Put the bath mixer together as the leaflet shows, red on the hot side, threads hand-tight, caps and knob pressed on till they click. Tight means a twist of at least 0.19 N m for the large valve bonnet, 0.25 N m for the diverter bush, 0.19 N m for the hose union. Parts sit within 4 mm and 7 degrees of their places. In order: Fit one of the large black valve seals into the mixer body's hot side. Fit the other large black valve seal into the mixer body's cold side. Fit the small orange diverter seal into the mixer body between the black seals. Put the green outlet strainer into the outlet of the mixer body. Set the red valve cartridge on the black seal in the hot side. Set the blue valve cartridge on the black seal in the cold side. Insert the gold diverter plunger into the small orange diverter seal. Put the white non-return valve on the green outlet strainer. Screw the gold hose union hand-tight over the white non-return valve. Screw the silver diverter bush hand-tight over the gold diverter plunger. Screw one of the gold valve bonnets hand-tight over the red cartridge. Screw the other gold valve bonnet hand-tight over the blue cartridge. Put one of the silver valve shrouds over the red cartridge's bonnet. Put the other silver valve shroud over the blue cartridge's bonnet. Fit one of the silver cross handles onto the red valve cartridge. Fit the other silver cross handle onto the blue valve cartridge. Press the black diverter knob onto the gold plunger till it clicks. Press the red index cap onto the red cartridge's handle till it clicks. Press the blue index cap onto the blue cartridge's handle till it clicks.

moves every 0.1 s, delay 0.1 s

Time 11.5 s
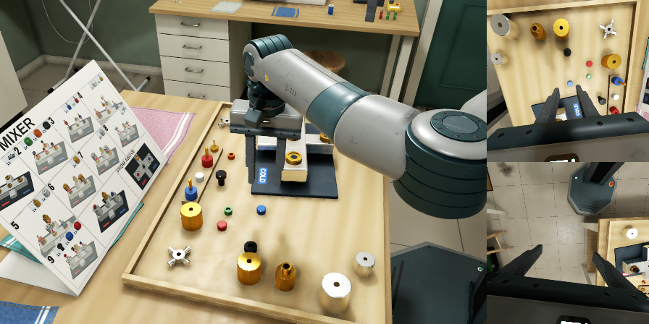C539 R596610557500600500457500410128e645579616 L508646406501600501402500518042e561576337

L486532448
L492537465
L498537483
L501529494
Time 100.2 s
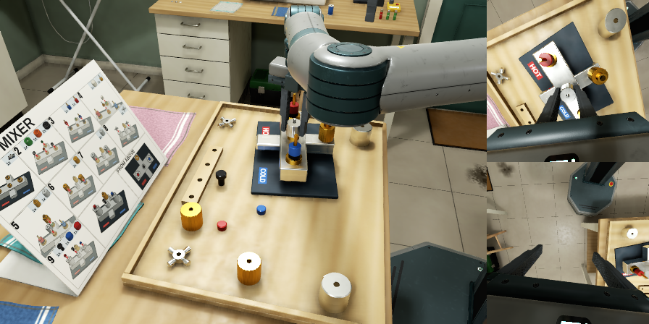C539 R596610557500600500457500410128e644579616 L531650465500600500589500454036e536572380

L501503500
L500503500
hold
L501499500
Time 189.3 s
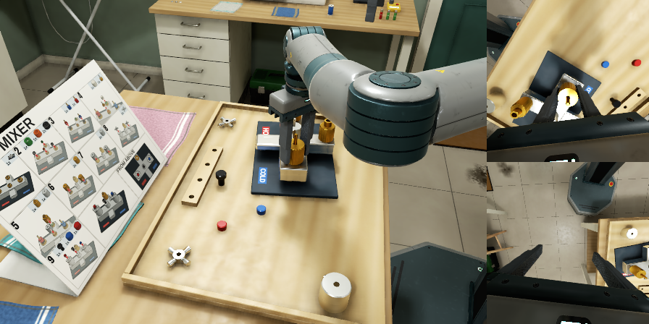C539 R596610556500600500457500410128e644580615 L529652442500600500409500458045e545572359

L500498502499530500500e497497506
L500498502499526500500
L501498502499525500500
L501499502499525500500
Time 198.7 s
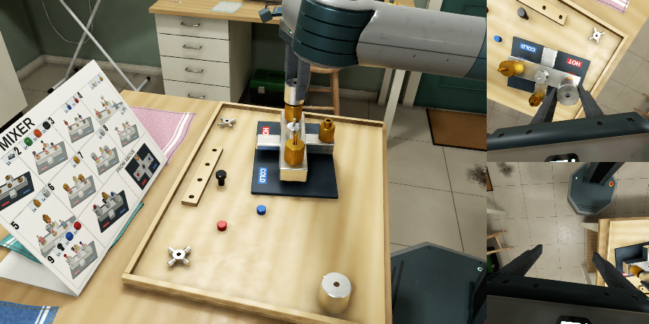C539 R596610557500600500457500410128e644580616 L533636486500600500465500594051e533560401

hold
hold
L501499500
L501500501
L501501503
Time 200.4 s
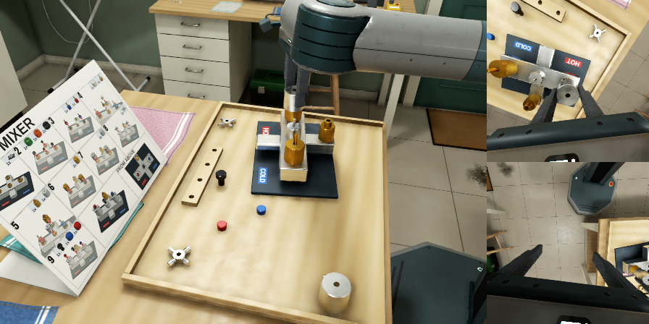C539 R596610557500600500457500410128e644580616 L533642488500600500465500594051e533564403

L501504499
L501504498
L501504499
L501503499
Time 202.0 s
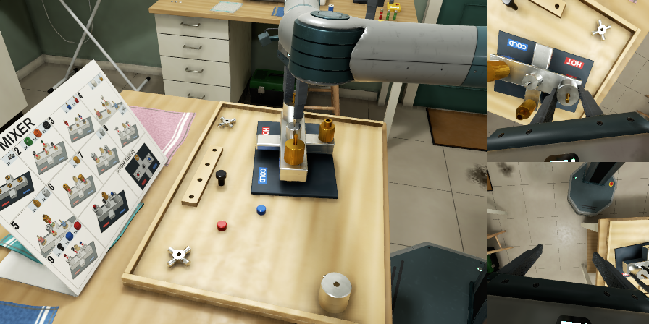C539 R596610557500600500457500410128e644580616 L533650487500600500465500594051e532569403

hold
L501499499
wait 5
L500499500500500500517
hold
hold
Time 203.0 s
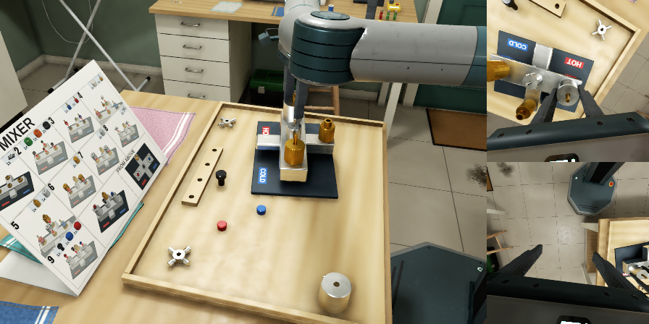C539 R596610557500600500457500410128e644580616 L533649487500600500465500594068e532569403

hold
L501491498
L501476497
L501460496
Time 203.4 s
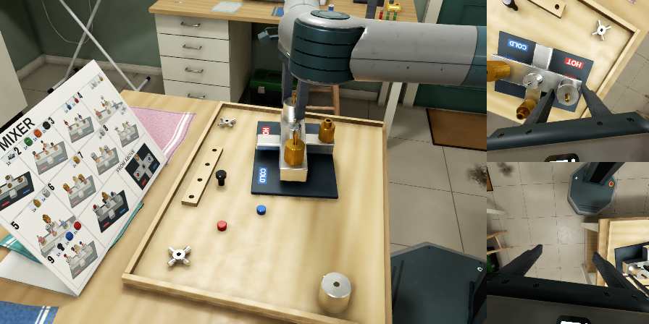C539 R596610557500600500457500410128e644580616 L533647487500600500465500594068e532567403

L503448496
L504448488e505474490
L504457471e507479474
L504471452e510487455
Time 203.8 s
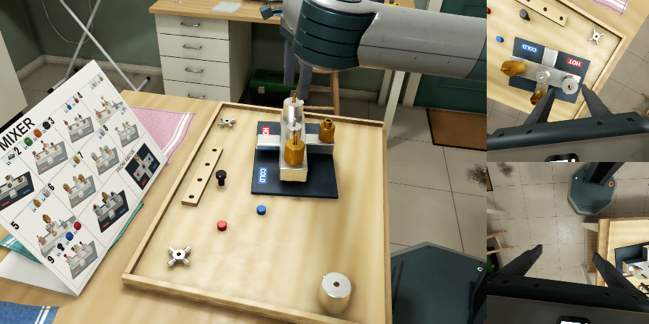C539 R596610557500600500457500410128e644580616 L533630483499600500465500594068e534558398

L505483436e514495439
L506492428
L506499425
L505503425
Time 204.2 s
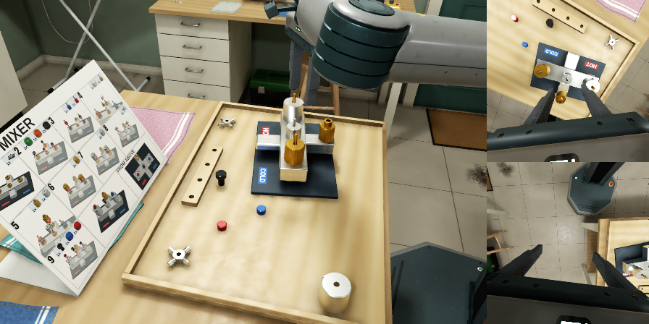C539 R596610557500600500457500410128e644580616 L535626456499600501465499594068e540558374

L505504425
L506506424e536514433
L507507424
L507509424
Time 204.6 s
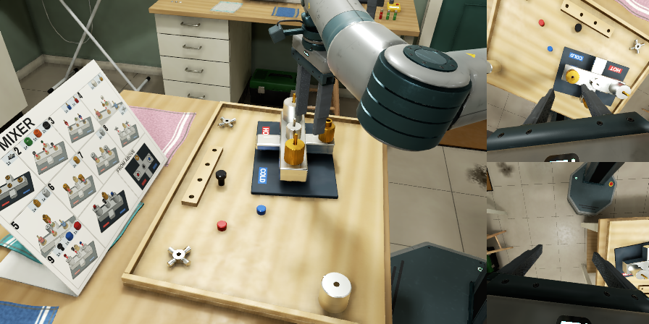C539 R596610557500600500457500410128e644580616 L536628433499600501465499594068e552563349

L506510425
L505512426
L506514425
L507517425
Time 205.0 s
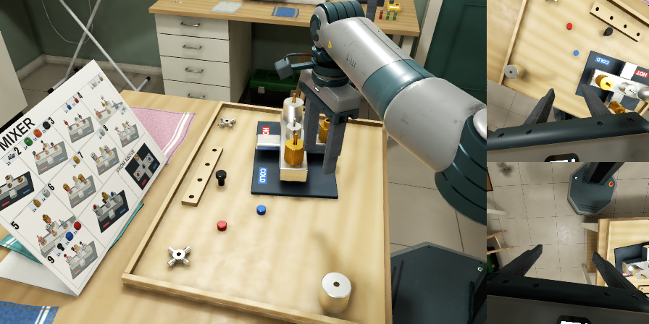C539 R596610557500600500457500410128e644580616 L537633403500600501465499594068e571572328

L508520427
L508523428
L508524430
L507527432e553517477
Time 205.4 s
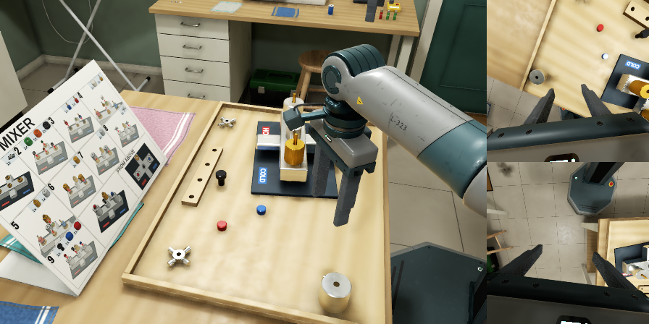C539 R596610556500600500457500410128e644580616 L539641377500600501465499594068e592579314

L505531435e548517482
L504533446
L503531463
L502524481
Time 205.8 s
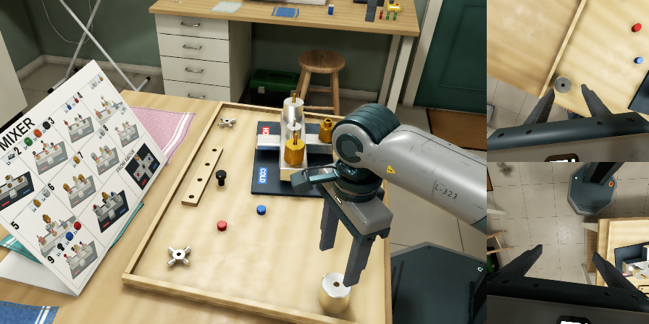C539 R596610556500600500457500410128e644580615 L540653359500600501465500594068e607584308

L501513493
hold
hold
hold
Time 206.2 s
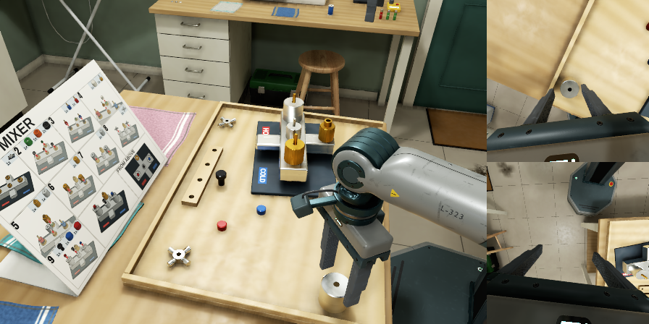C539 R596610557500600500457500410128e644580616 L540655358500600500465500594068e608584308

hold
hold
L501498501
L501498502
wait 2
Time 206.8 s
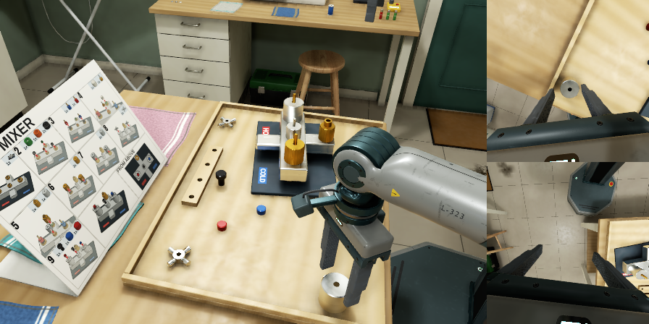C539 R596610557500600500457500410128e644580615 L540655359500600500465500594068e608584308

hold
L502510503
L502521504
L502526504
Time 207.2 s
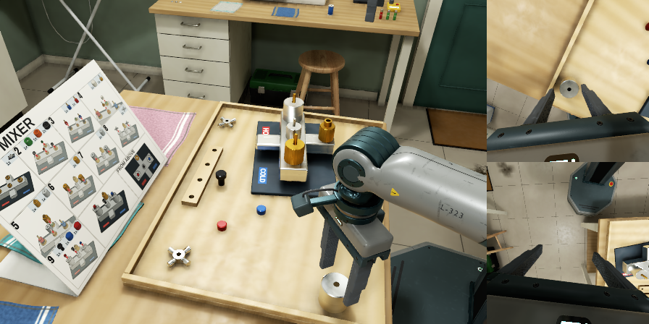C539 R596610557500600500457500410128e644580615 L540657359500600500465500594068e607584308

L501522502
L501513501
L501506501500500500474
L501501501
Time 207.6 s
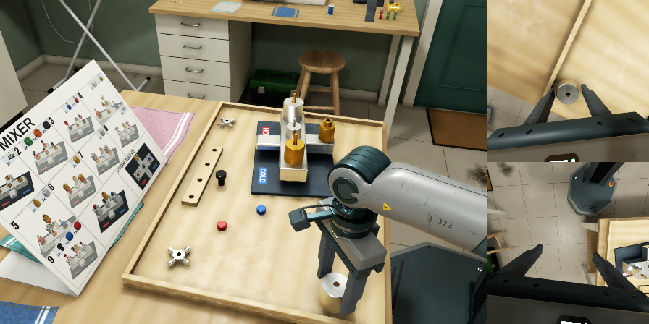C539 R596610557500600500457500410128e644580615 L540665360500600500465500594068e606583308

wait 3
L501500500500500500491
hold
hold
L499485505
L498470511
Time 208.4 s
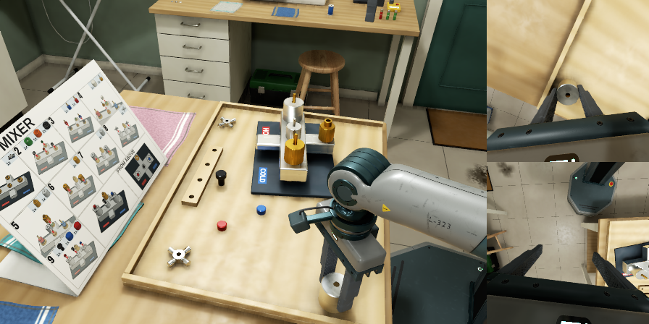C539 R596610557500600500457500410128e644580615 L540664360500600500465500594050e606583309

L497455524
L497450537
L496450550500500500500
L495454557
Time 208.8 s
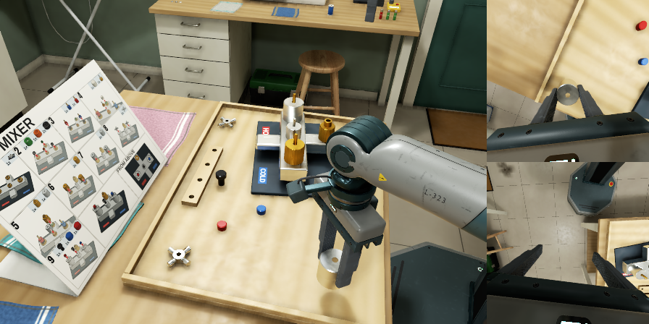C539 R596610557500600500457500410128e644580616 L538650369500600500465500594050e598581311

L495459561
L495464562
Re499501501 L495466564e444478534
L494466566e444474539
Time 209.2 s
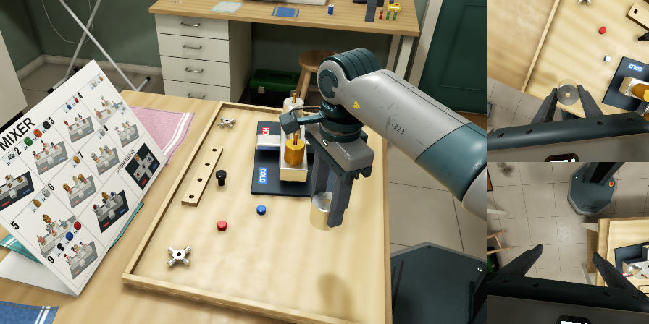C539 R596610557500600500457500410128e644580615 L536636390500600500465500594050e580575321

L493469568e444471545
L492473569
L491477570
L490481570
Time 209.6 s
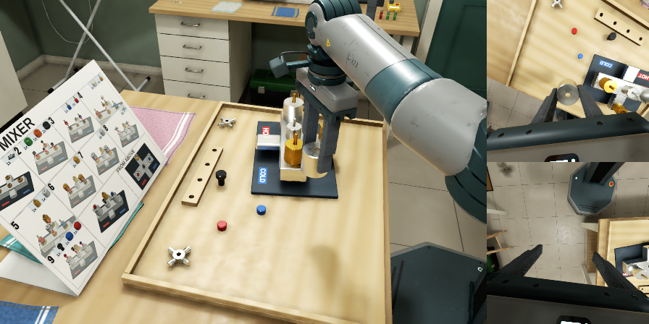C539 R596610557500600500457500410128e644580615 L533626414500600499465501594050e561566338

L490489568
L492498562e464484554
L495515546
L497530529
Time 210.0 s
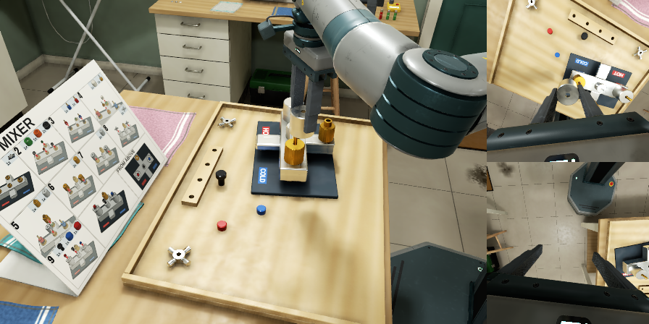C539 R596610557500600500457500410128e644580615 L530623438501600499465501594050e548560357

L500538513
L501536505
L502523501
hold
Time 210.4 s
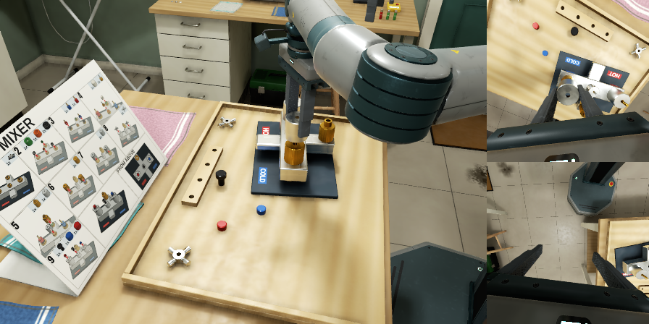C539 R596610557500600500457500410128e644580615 L529636443500600500465500594050e545565360

hold
hold
L501499500
hold
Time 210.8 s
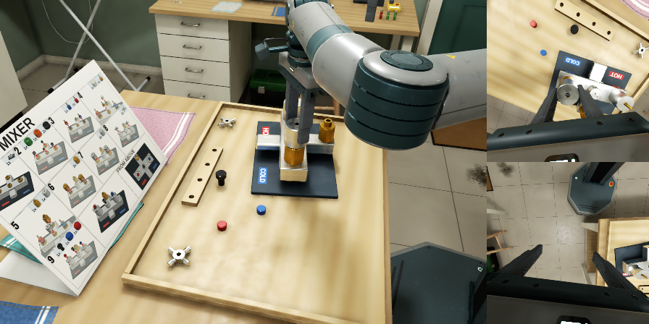C539 R596610557500600500457500410128e644580615 L529637443500600500465500594050e545565359

hold
hold
L501500499
hold
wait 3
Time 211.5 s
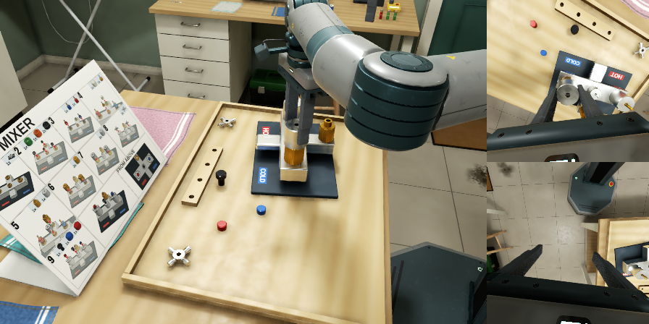C539 R596610557500600500457500410128e644580615 L529637443500600500465500594050e545566359

hold
L501499499
L500500499
L500502499
L500503500
L501504500
L501504500
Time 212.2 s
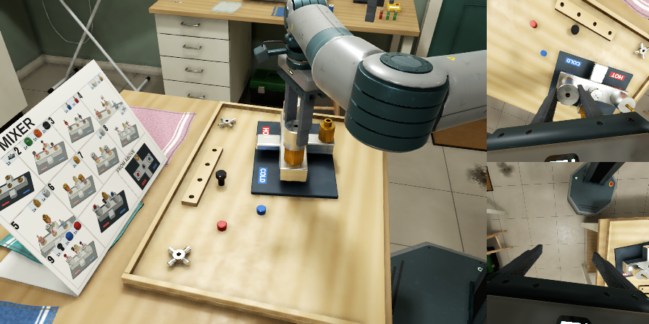C539 R596610557500600500457500410128e644580615 L529638443500600500465500594050e545566359

L501499500
hold
hold
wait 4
L502499500
